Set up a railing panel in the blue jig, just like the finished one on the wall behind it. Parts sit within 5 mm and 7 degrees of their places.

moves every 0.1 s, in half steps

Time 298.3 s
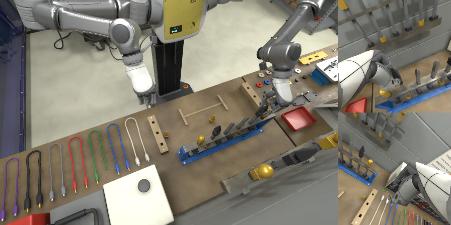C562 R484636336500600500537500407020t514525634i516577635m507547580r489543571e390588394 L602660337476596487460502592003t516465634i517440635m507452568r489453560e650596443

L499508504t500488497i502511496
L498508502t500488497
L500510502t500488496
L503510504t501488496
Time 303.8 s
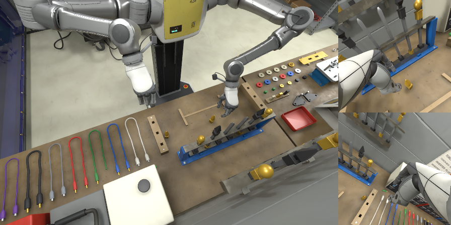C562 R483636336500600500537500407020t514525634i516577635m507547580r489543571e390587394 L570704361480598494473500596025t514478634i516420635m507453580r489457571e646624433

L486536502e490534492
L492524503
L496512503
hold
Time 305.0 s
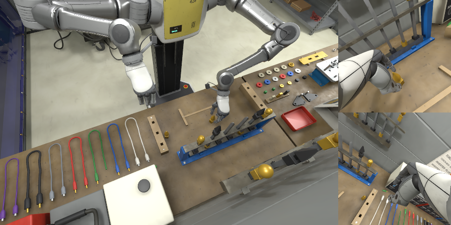C562 R483636336500600500537500407020t514525634i516577635m507547580r489543571e390587394 L566721360480598494474501597024t514477634i516421635m507453580r489457571e641640430

L498514502t501491500i500508500
L500506502t502490500i500510500
L500502502t501490500i500511500
Lt500498499i500504499m500500499
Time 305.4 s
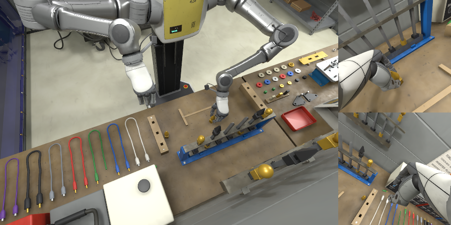C562 R483636336500600500537500407020t514525634i516577635m507547580r489543571e390587394 L565723360480598494474501596010t516468634i516430636m507453580r489457571e640642430

Lt500495498i501507497m500500497r500500498
Lt501490497i502511496m500500496r500500497
Lt501489497r500500497
Lt501489497i501509498m500500497r500500497
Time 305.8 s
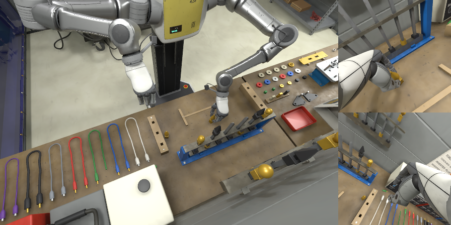C562 R483636336500600500537500407020t514525634i516577635m507547580r489543571e390587394 L565723360480598494474501596010t516468634i517431635m507453577r489457568e640642430

Lt501489497m500500497r500500497
Lt500490497m500500497r500500497
Lt500490498i501510497m500500497r500499497
L500496502t500490498m500500497r500499497
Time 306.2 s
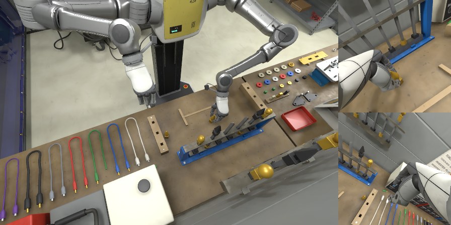C562 R483636336500600500537500407020t514525634i516577635m507547580r489543571e390587394 L565723360480598494474501596009t516467634i516431635m507453573r489456564e640642430

L502478502t500490498m500500497r500499497
L504456499t501490497m500500497
L506432497500502500500t501490497m500499497r500499498e509442494
L509414494500504500500t501490497e511424496
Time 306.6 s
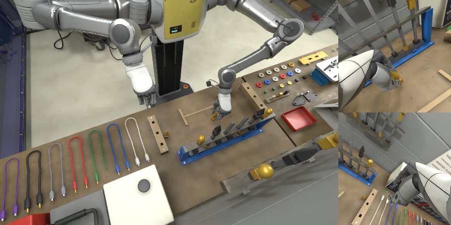C562 R483636336500600500537500407020t514525634i516577635m507547580r489543571e390587394 L566712359480598494474501597010t516467634i516431635m507452569r489455561e642635430

L513402492502506500500t500490497m500499498r500499499e515416504
L514396489502506500500t500490497r500499499e513414504
L514394485500506500500t500490497e507410507
L516396485500506500500t500490497e508412513
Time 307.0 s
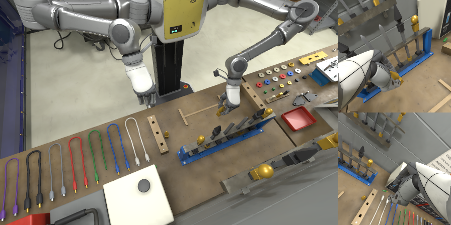C562 R483636336500600500537500407020t514525634i516577635m507547580r489543571e390587394 L569690356480598495479501598010t516467633i516431635m507452567r489454560e645617431

L517394483500506500500t500490497e502416514
L519396482500508500500t500490497e499418516
L521398478500510500500t500490497e495420517
L522398474500510500500t500490497e491420518
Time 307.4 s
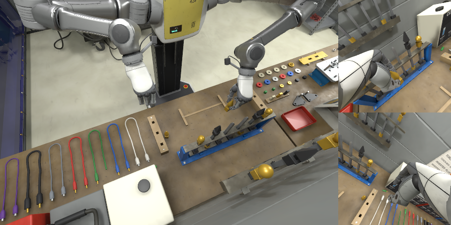C562 R483636336500600500537500407020t514525634i516577635m507547580r489543571e390587394 L573668351479598496485501599010t516467633i516431635m507452567r489454560e645598436

L525400469500512500500t500490497
L528406463500514500500t500490498
L533420456500514500500t500490498
L534436449500516498500t500490497
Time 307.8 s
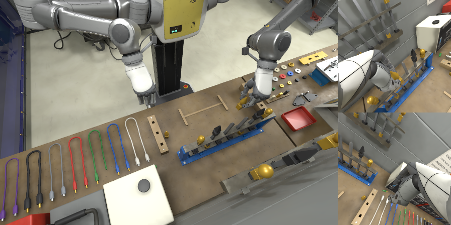C562 R483636336500600500537500407020t514525634i516577635m507547580r489543571e390587394 L579650342479598499496500600010t516467634i516431635m507452567r489454560e643585439

L532460450500514498500t500490497
L526482453500510500500t500490497
L520498462498506500500t500490497
L512504476t500490497
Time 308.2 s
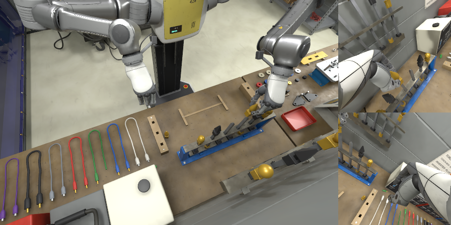C562 R483636336500600500537500407020t514525634i516577635m507547580r489543571e390587394 L584647332479598501503500600010t516467633i516431635m507452567r489454560e639584435

L508504490t500490497e492502489
Lt500490497e493498493
Lt500490497
Lt500490498
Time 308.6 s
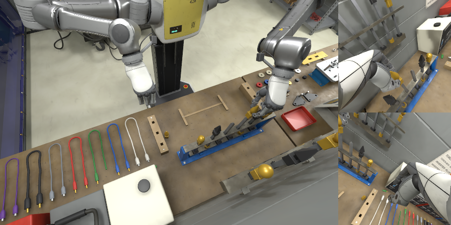C562 R483636336500600500537500407020t514525634i516577635m507547580r489543571e390588395 L584647331479598500503501600010t516467633i516431635m507452567r489454560e638584434

Lt500490498
Lt500490497
L501498504t500490497
Lt500490497
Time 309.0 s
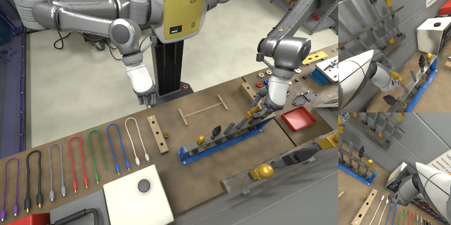C562 R483636336500600500537500407020t514525634i516577635m507547580r489543571e390588395 L584647331479598500503501600010t516467633i516431635m507452567r489454560e638584434

Lt500490497
L501496506t500490497
Lt500490497
Lt499490497
Lt499490497
Lt499490497
L501500504502500498500t499490498
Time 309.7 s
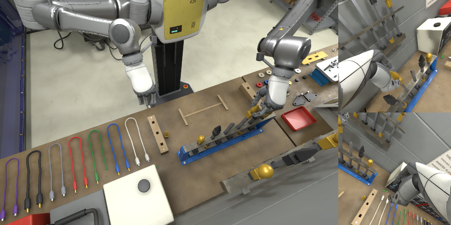C562 R483636336500600500537500407020t514525634i516577635m507547580r489543571e390588395 L584647331479598500503501600010t516467633i516431635m507452567r489454560e639583435

L501504504501502496500t499490498
L499508506501502496500t499490497
L501510506t499490497
L501510504t499490497
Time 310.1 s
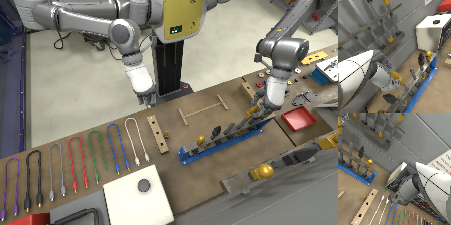C562 R483636336500600500537500407020t514525634i516577635m507547580r489543571e390588395 L584649331482598501504499600010t516467633i516431635m507452567r489454560e638584434

L501510504t499490497
L501510504t499490497
L501510504t499490497
L501508504t499490497
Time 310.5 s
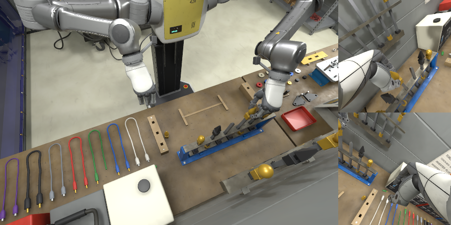C562 R483636336500600500537500407020t514525634i516577635m507547580r489543571e390587395 L584651331482598501504499600010t516467633i516431635m507452567r489454560e638585433

L502508502t499490497
L501510504t499490497
L501510504t499490497
L501510504t499490497
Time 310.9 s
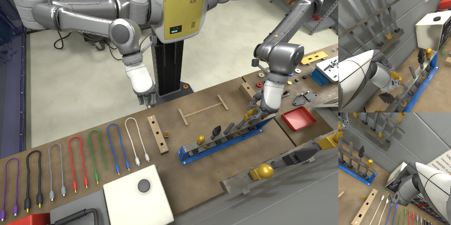C562 R483636336500600500537500407020t514525634i516577635m507547580r489543571e390588395 L584654331482598501504499600010t516467633i516431635m507452567r489454560e639587433

L501510504t499490497
L501508504t499490497
L501504504t499490497
Lt499490497i502510497
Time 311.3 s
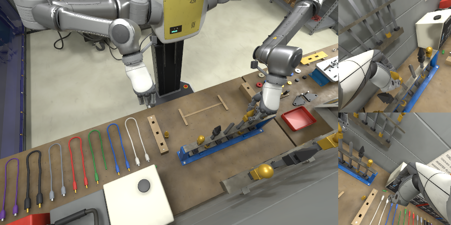C562 R483636336500600500537500407020t514525634i516577635m507547580r489543571e390587395 L584656331482598501504499600010t516467633i516431635m507452567r489454560e639588433

Lt499490498
Lt499490498
R502502502t500497500i500502500 Lt499493498i501507498
R504518499i500503500 Lt500498499i500502500
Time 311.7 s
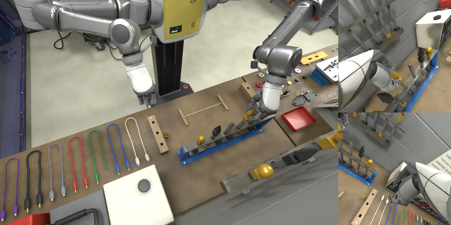C562 R483636336500600500537500407021t514525634i516577635m507547580r489543571e390588394 L584656331482598501504499600010t516467634i517431635m507452567r489454560e639588433

R507538495500500498500 Lt500500499i500499500
R510558488501500496500t500498500 Lt500501500
R512574486503500491500t500499500 L503494504i500499500
R512586488504502487500 L505478503t500501500
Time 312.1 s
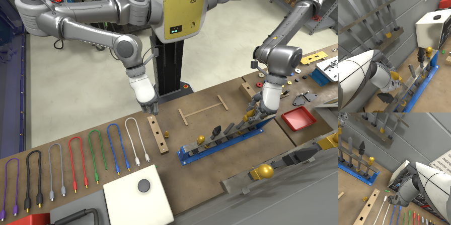C562 R485649333503600502537500407025t514522634i516580635m507547580r489543571e391591391 L584656331482598501504499600013t515469633i517429635m507452567r489454560e639588433

R512592490505502485500e508530478 L507458503t500503500i500497500
R511594496505502485500e506532479 L511440504i500497500m500500501r500500501
R513594502504502485500e504540479 L515436505t500504500i500497500m500501506r500502505
R514598510502502487500e508548476 L518440511500500498500i500498500m500502508r500503507
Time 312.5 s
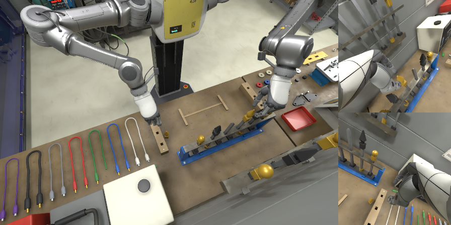C562 R489669332514599506536501407025t514522634i516580635m507547580r489543571e392598387 L586645331482598501504500600017t515472633i517426635m507452569r489454561e639582435

R515596514503502491500 L524452522t500502500i500498500m500502508r500503507
R515594514501502494500 L535466541499500496500t500501501m500500506r500501506e519480537
R515592514 L549480561499502496500t500501501m500500502r500500504e530484554
R514586512499500496500 L556492576499502494500m500500502
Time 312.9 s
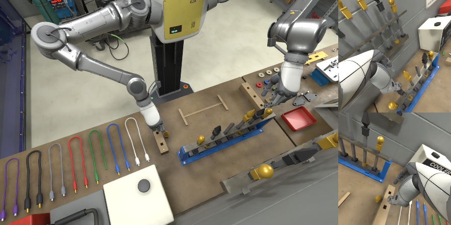C562 R492691334518598507535500406025t514522634i516580635m507547580r489543571e394610382 L594637339484599500504500600020t514474634i517424635m507454578r489457570e643577445

R512576510 L559502583501502494500m500500502r500500501
R509564507 L555508586501504494500r500500501
R507552505 L553514586501504492500m500499502
R507536503 L552520588502504489500e530502578
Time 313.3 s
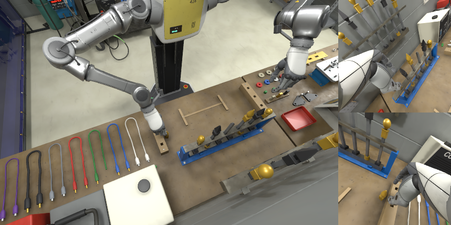C562 R494706335519598507535500406025t514522634i516580635m507547580r489543571e396621379 L606639357490599499506501600020t514475634i517424635m507454580r489457571e653578463

R504522501 L548522589502504489500
R502510502 L548522589501504492500
R500504502 L552524586501504494500
L555522584501504494500
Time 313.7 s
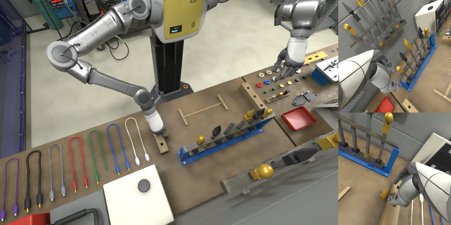C562 R495709335519598507535500406025t514522634i516580635m507547580r489543571e397624378 L616643373496600499508501600020t514475634i517424635m507453580r489457571e658581482

L555522582501502496500
L552518576502502498500
L548516567502502498500
L540514556502500498500
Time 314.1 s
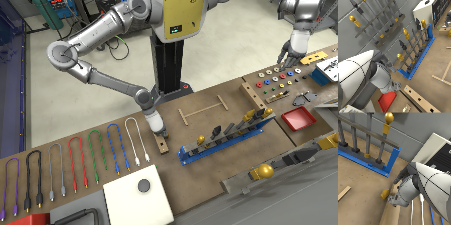C562 R495709335519598507535500406025t514522634i516580635m507547580r489543571e397624378 L630648391499600499510501599020t514475634i517424635m507453580r489457571e660585501

L532510545
L524506532
L516504522
L508500511
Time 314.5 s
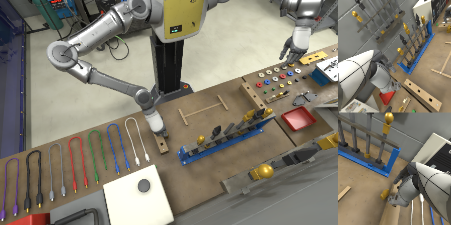C562 R495709335519598507535500406025t514522634i516580635m507547580r489543571e397624378 L635650399500600499510501599020t514475634i517424635m507453580r489457571e660587510

hold
L498498502
hold
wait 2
L498498500
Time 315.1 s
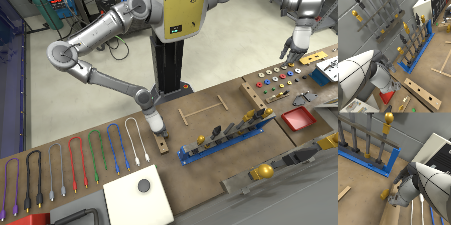C562 R495709335519598507535500406025t514522634i516580635m507547580r489543571e397624378 L636650399500600500510500599020t514475634i517424635m507453580r489457571e660587510

hold
hold
R498500502
R501514504
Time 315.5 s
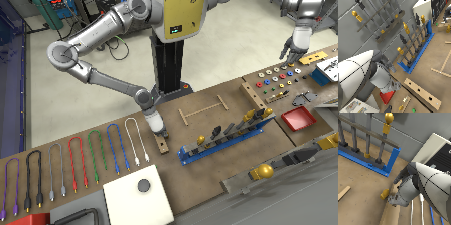C562 R495710335519598507535500406025t514522634i516580635m507547580r489543571e397624378 L636650399500600500510500599020t514475634i517424635m507453580r489457571e660587510

R505528503
R507538505e514528489
R507542505e514526489
R507536505e515530491
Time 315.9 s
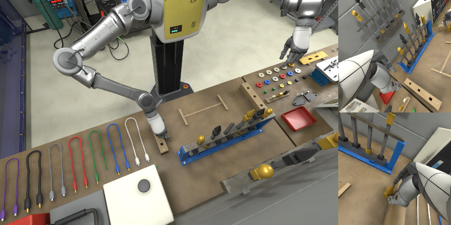C562 R496718336519598507535500406025t514522634i516580635m507547580r489543571e399629376 L636650399500600500510500599020t514475634i517424635m507453580r489457571e660587510

R505530505t500501500i500499500
R503522506t501505500i500495500
R502514502t501508500i500492500
R500508502t502510500i500489500
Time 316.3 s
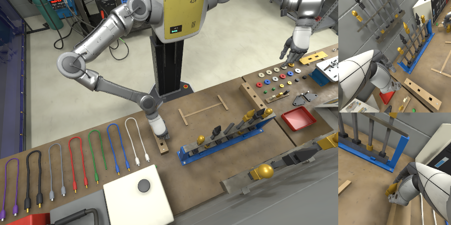C562 R497723336519598507535500406016t515528634i516574636m507547580r489543571e401634376 L636650399500600500510500599020t514475634i517424635m507453580r489457571e660587510

Rt501510500i500489500
R500500502t500501500i500498500
Rt500504499i501495498m500500498r500500499
Rt500508497i501490496m500500496r500500497
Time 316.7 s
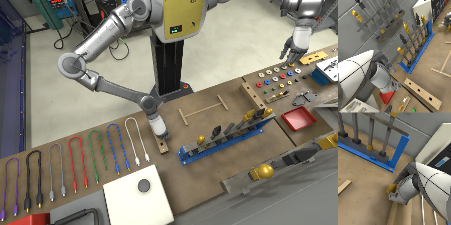C562 R497723336519598507535500406010t515531634i517569635m507547579r489544571e401635376 L636650399500600500510500599020t514475634i517424635m507453580r489457571e660587510

Rt501511497i502489497
Rt501512497m500500497r500500497
Rt501511497m500500497r500500497
Rt501511497i501490497m500500497r500500497
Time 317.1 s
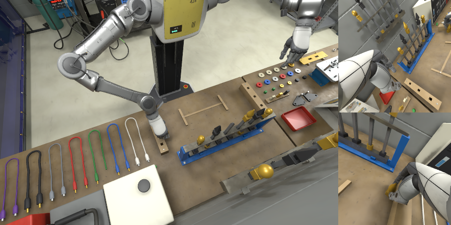C562 R497723336519598507535500406009t516533634i517568635m507547575r489544566e401635376 L636650399500600500510500599020t514475634i517424635m507453580r489457571e660587510

Rt501511497i501489497m500500497r500500497
R498496502t501510498m500500497r500501497
R500482502t501510498m500500497r500501497
R507462503t501510498m500500497r500501497
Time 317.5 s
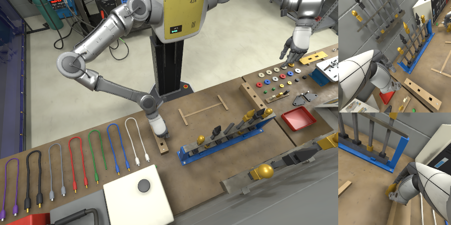C562 R497722336519598507535500406009t516532634i517568635m507547572r489544563e401634376 L636650399500600500510500599020t514475634i517424635m507453580r489457571e660587510

R519446505500498500500t501511497m500500497r500501498
R534432506500496500500
R546422508500494500500t501511497m500501498r500501499e525458477
R554416509500492500500e534456472
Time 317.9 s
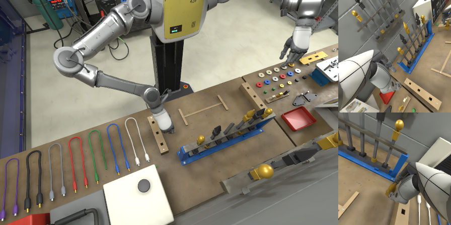C562 R506706337519598507538499408009t516532634i517568635m507548568r489546561e403626373 L636650399500600500510500599020t514475634i517424635m507453580r489457571e660587510

R560414508500492500500e537454469
R563416509500492500500
R565414509500492500500
R564414507500492500500
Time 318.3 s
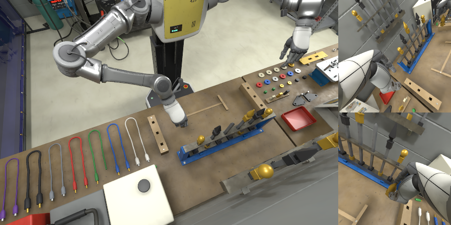C562 R520687339519598508543499410009t516532634i517568635m507548568r489546561e411617367 L636650399500600500510500599020t514475634i517424635m507453580r489457571e660587510

R566416505500490500500
R566418505500490500500e557448476
R565416503500490500500
R567418501500488500500
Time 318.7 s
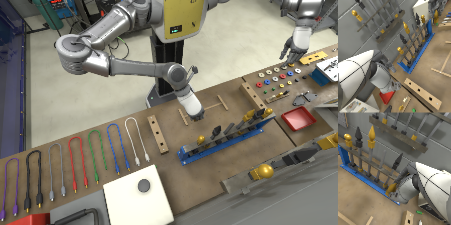C562 R533672339518598510549500413009t516532634i517568635m507548568r489546561e422606362 L636650399500600500510500599020t514475634i517424635m507453580r489457571e660587510

R568418496500486500500
R568420492500486500500
R570424484500486500500
R571428478500484498500
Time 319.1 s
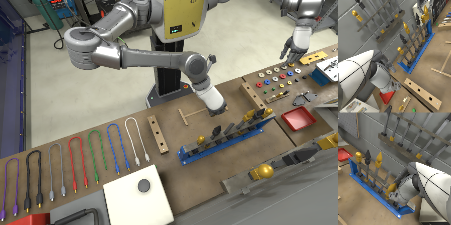C562 R550653336516598513560501420009t516532634i517568635m507548568r489546561e435597359 L636650399500600500510500599020t514475634i517424635m507453580r489457571e660587510

R568442470500482498500e565470491
R565456464498484498500e567480490
R554476462498488498500e561492491
R543492464498492498500e553504491
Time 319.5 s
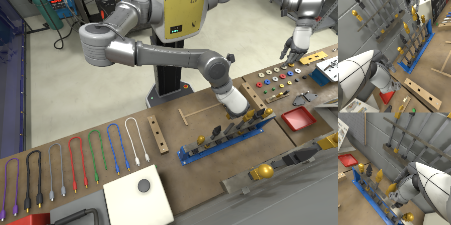C562 R564646328515598515569500427009t516532634i517568635m507548568r489546561e449592357 L636650399500600500510500599020t514475634i517424635m507453580r489457571e660587510

R530502473
R517506481 L496498501
R505504491500500500500
hold
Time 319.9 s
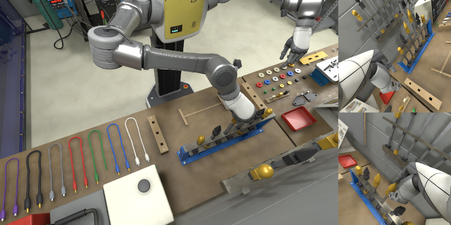C562 R568647324515598515569501428009t516532634i517568635m507548568r489546561e455593356 L636650399500600500510500599020t514475634i517424635m507453580r489457571e660587510

hold
R496498503498500498500
hold
hold
hold
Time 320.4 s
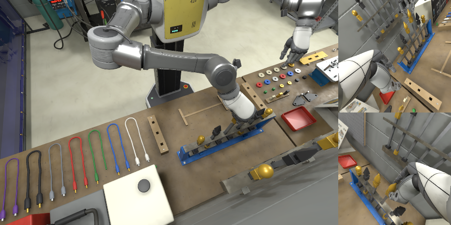C562 R568647325515598514569499428009t516532634i517568635m507548568r489546561e454593356 L636650399500600500510500599020t514475634i517424635m507453580r489457571e660587510

hold
R496498501
R494498499
hold
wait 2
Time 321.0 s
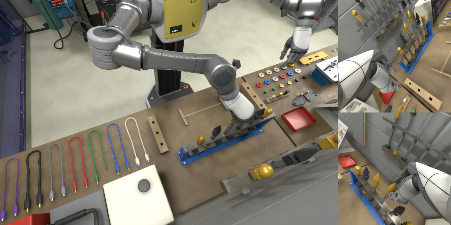C562 R568647324515598514569499428009t516532634i517568635m507548568r489546561e454593356 L636650399500600500510500599020t514475634i517424635m507453580r489457571e660587510

R496498501502502502500
R496500499506504501500
R495502497508506501500
R495504497510506500500
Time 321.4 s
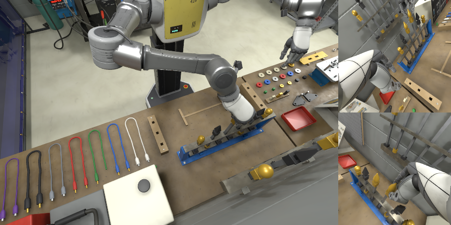C562 R567648324515597518567504426009t516532634i517568635m507548568r489546561e455593356 L636650399500600500510500599020t514475634i517424635m507453580r489457571e660587510

R495504497508506501500
R496508499
R496510501
R496510503
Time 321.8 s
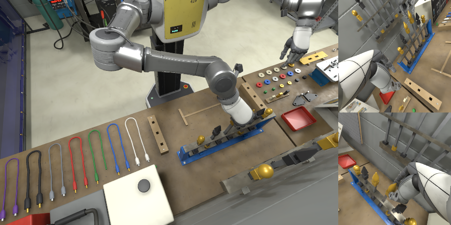C562 R567649323515597521565506425009t516532634i517568635m507548568r489546561e455594356 L636650399500600500510500599020t514475634i517424635m507453580r489457571e660587510

R496508503
R498508502
R498510502
R496510501
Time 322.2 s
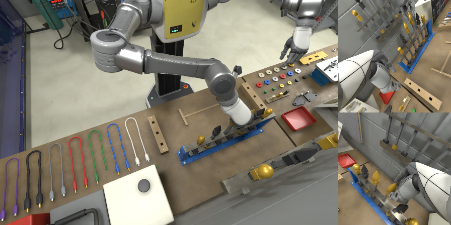C562 R567652323515597521565506425009t516532634i517568635m507548568r489546561e456596355 L636650399500600500510500599020t514475634i517424635m507453580r489457571e660587510

R496510501
R496510501
R496508503
R496508503
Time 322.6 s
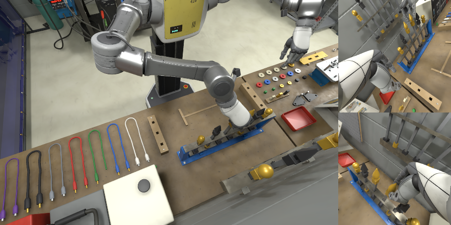C562 R567655323515597521565506425009t516532634i517568635m507548568r489546561e455597355 L636650399500600500510500599020t514475634i517424635m507453580r489457571e660587510

R496508503
hold
R496500501
hold
